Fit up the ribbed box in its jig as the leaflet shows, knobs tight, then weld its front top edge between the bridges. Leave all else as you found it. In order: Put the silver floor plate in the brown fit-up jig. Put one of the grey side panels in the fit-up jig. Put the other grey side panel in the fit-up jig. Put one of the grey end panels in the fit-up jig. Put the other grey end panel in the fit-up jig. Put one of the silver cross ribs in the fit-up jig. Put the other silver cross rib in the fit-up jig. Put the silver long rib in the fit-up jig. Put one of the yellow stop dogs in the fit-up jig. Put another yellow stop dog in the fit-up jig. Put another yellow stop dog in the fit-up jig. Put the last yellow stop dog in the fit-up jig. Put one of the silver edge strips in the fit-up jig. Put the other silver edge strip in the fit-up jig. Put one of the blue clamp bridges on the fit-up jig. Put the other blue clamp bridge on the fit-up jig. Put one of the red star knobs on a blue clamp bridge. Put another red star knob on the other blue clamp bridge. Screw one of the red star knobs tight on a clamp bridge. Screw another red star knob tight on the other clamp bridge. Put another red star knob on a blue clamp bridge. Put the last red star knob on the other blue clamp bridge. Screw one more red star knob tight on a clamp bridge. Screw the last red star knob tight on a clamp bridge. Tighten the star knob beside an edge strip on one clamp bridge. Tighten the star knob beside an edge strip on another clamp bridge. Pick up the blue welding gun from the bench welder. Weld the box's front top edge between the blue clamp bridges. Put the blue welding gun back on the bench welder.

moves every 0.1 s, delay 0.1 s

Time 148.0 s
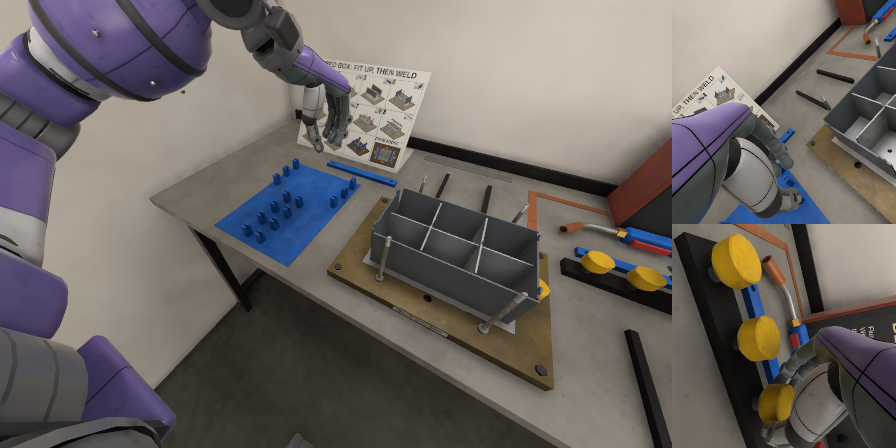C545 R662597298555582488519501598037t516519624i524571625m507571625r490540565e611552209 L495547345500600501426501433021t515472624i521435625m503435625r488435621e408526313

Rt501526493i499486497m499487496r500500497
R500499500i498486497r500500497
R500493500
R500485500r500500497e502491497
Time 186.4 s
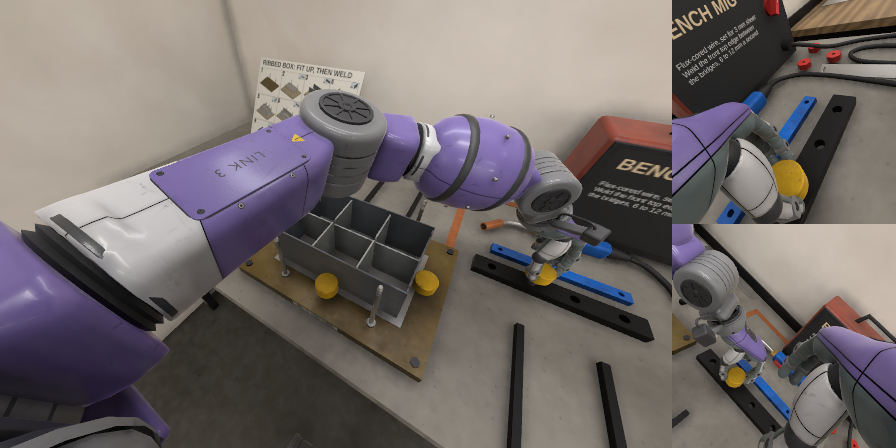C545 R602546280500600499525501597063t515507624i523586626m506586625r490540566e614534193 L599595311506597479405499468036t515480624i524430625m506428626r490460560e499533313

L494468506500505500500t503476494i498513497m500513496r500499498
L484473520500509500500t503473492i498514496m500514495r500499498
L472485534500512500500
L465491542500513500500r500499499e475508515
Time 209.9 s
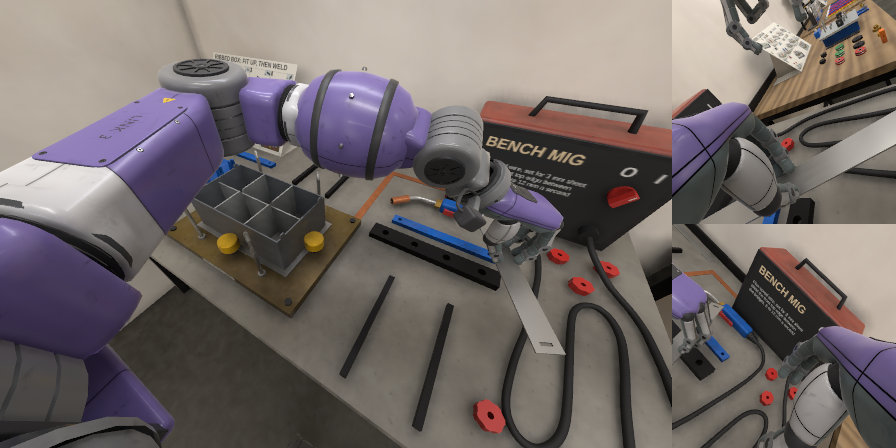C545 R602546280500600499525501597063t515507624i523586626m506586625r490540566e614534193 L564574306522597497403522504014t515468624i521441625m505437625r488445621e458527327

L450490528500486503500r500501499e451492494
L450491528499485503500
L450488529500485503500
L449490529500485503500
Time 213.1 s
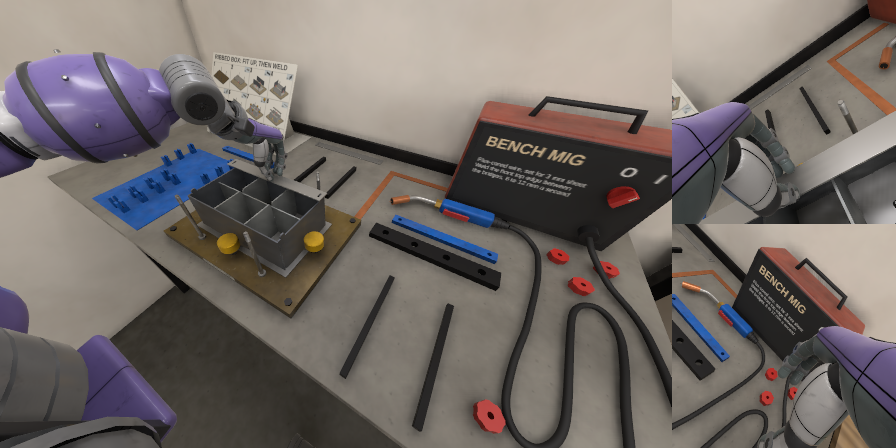C545 R602546280500600499525501597063t515507624i523586626m506586625r490540566e614534193 L463575364500600501454501411014t515468624i521441625m505437625r488446620e391531296

L500500500
hold
L500501500
L500502500
L500503500
L500503500
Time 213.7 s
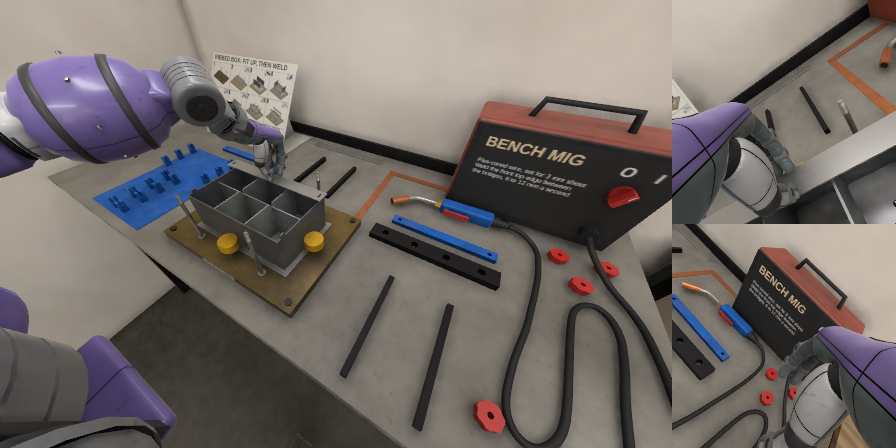C545 R602546280500600499525501597063t515507624i523586626m506586625r490540566e614534193 L463576364500600502454502411014t515468624i521441625m505437625r488446620e391531296

L500503500
L500502500
L500502499
hold
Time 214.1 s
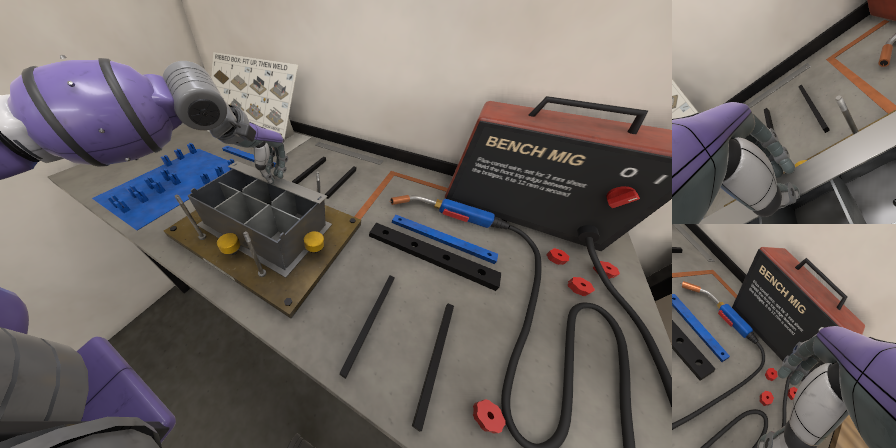C545 R602546280500600499525501597063t515507624i523586626m506586625r490540566e614534193 L463577364500600501454501411014t515468624i521441625m505437625r488446620e391531296

L500501500
hold
L500500500
hold
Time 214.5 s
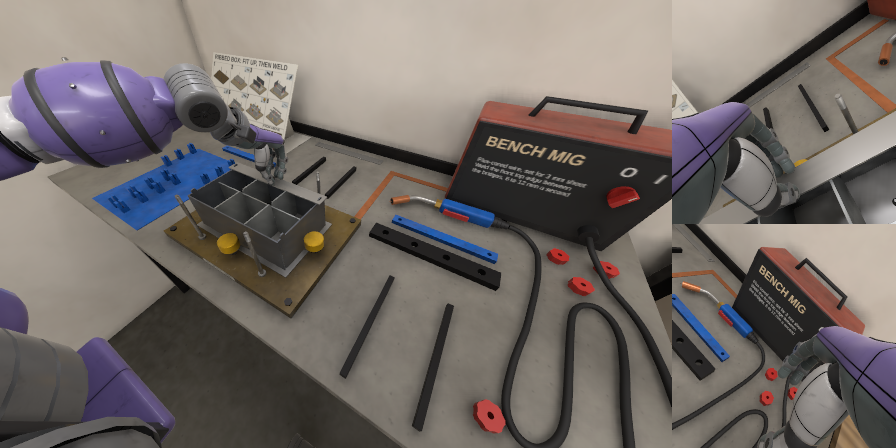C545 R602546280500600499525501597063t515507624i523586626m506586625r490540566e614534193 L463578364500600501454502411014t515467624i521440625m505436625r488446620e391531296

hold
Lt503476490i500511495m499508497r500498501
Lt502492497i500500499m499499499r499489502
Lt501510501i500487501m499490500r500484502
Lt500518501i500483501r500480501
Lt500519501i500484501m500488500
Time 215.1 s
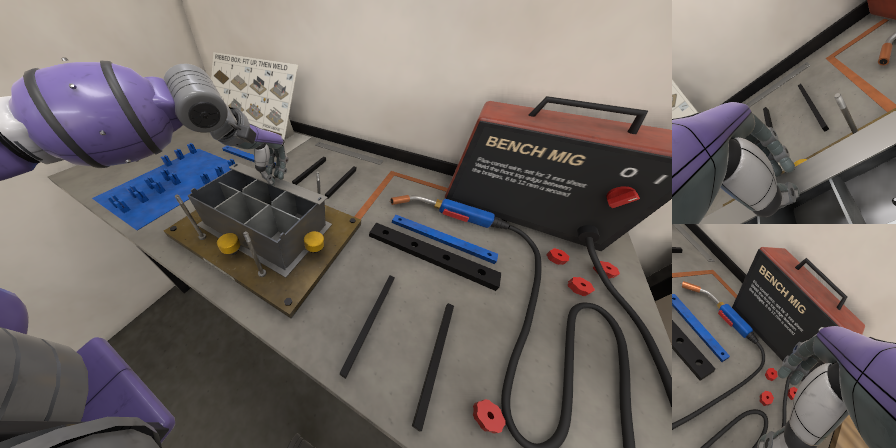C545 R602546280500600499525501597063t515507624i523586626m506586625r490540566e614534193 L463578364500600502454502411015t515466623i521438624m504434625r488436622e391531296

L500500500499500500500t500511500r500491500
hold
hold
hold
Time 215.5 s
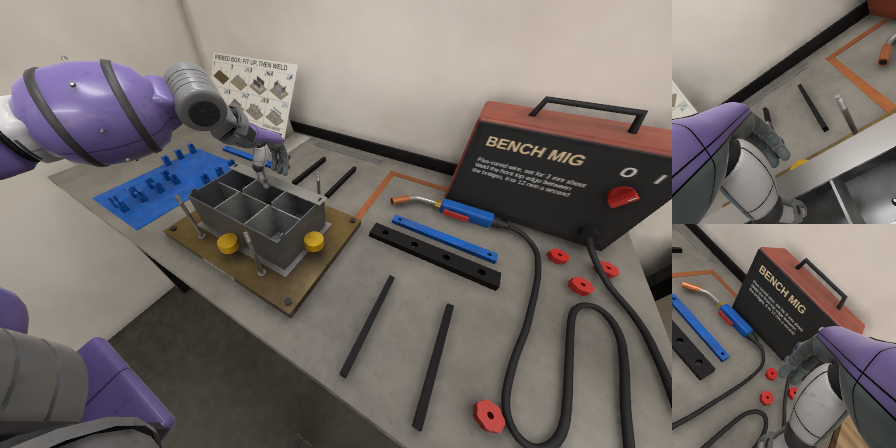C545 R602546280500600499525501597063t515507624i523586626m506586625r490540566e614534193 L463577364500600501454501411047t515485624i521422625m504422625r488422622e391531296

hold
Lt500499500
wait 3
L500496500
L500490500
L498482504500498500500
L493477511500495500500
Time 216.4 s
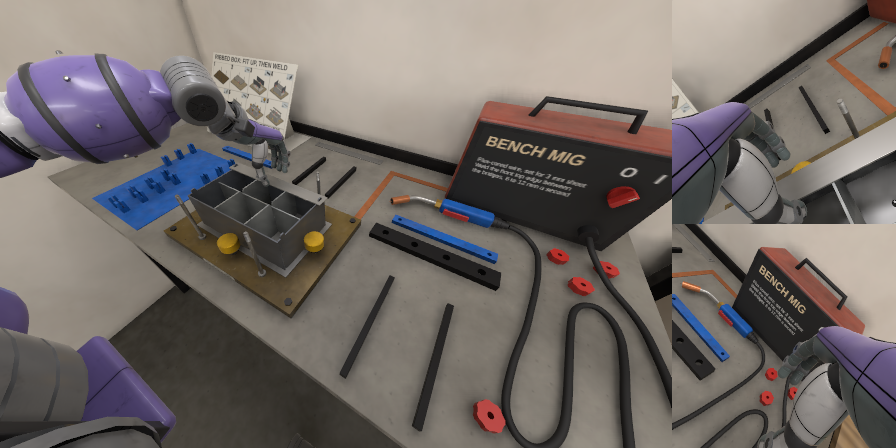C545 R602546280500600499525501597063t515507624i523586626m506586625r490540566e614534193 L463575364500600501454501411047t515484624i521422625m504422625r488422622e391531296

L486478523500492500500
L479486535500490500500
L474494543499489500500
L472497545499489500500
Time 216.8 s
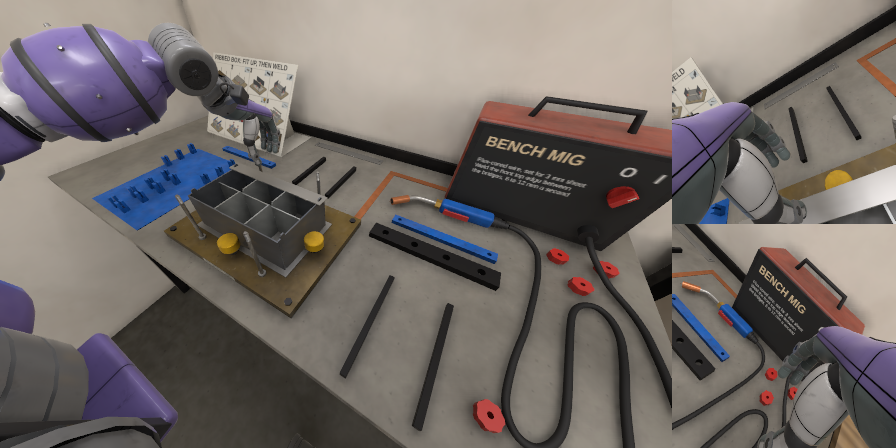C545 R602546280500600499525501597063t515507624i523586626m506586625r490540566e614534194 L457567375501600500465501406047t515484624i521422625m504422625r488422622e394530299

L473497545500489500500
L473497545501488500500
L473499545501487500500
Re500500501 L473504543501487500500e521496518
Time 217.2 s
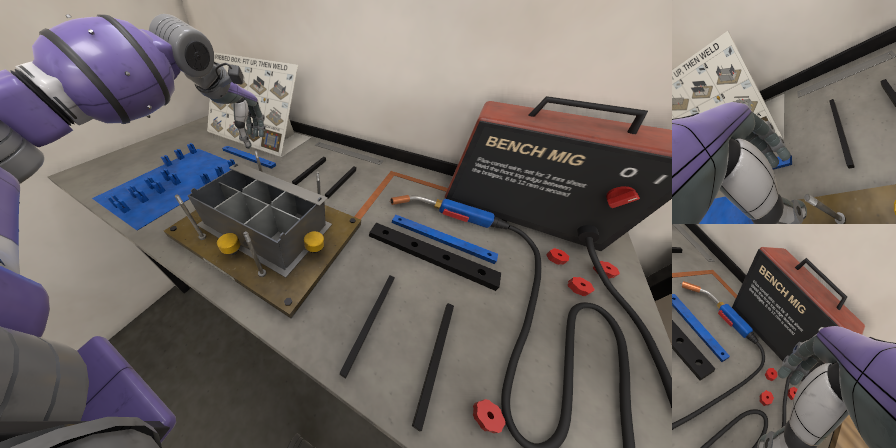C545 R602546280500600499525501597063t515507624i523586626m506586625r490540566e614534193 L445566393502600499481500402047t515484624i521422625m504422625r488422622e400529306

L477516537501487500500e519498516
L483531528501486500500
L490546517500486500500
L495552507500487500500
